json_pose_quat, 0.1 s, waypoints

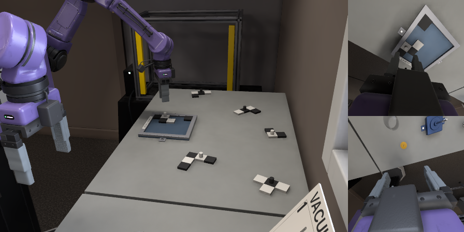R 526 -369 1118, 0 0 -100, 0 -100 0, 94. L 485 356 950, 0 0 -100, 53 -85 0, 36. Base. Camera 909 -754 1423, -30 85 -43, 95 31 -4
{"right": {"position": [0.526, -0.369, 1.118], "rotation": [0.000, -1.000, 0.000, 0.000], "gripper": 0.094}, "left": {"position": [0.485, 0.356, 0.950], "rotation": [0.002, 0.961, 0.277, 0.000], "gripper": 0.036}, "base": [0.000, 0.000, 0.000]}

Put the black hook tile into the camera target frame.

{"right": {"position": [0.527, -0.369, 1.117]}, "left": {"position": [0.485, 0.356, 0.956], "rotation": [0.002, 0.963, 0.271, -0.001]}}
